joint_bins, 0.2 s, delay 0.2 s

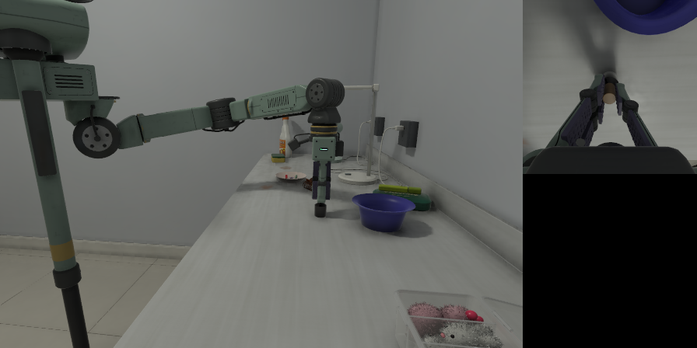R joints 9 98 85 74 83 97 143, 644 -442 59, 0 0 -100, -73 -68 0, 15. Torso joints 529. Camera 103 -905 275, 59 78 -23, 80 -61 0

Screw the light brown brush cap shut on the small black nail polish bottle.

128 129 128 129 128 128 129 59 128
